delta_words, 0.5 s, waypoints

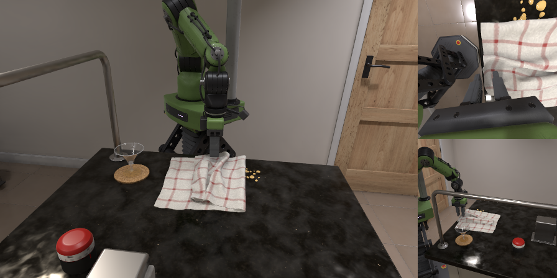R 24 414 794, 0 100 0, -1 0 -100, 26. Camera 1340, 1 42 91, 100 -1 0

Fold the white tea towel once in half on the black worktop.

R left 8 up 24 away 2 ccw 14 open 3
